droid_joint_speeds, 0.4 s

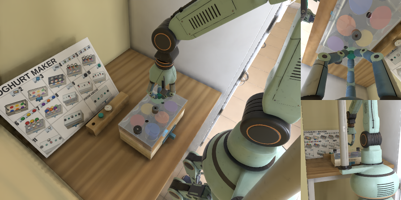R joints -7 -5 131 -2 44 3, 305 35 1002, 2 0 -100, 100 8 2, 17, tips 0 -15 146, 15 8 146, -14 8 146. Torso joints 255. Base. Camera 85 437 1527, 34 -53 -78, -81 -59 4

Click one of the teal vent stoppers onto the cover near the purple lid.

[0.08, -0.01, 0.10, 0.02, -0.09, -0.07, 0.99, 0.000, 0.000, 0.000, 0.000, 0.000, 0.000, 0.000, 0.000, 0.000, 0.000, 0.000, 0.000, 0.000]
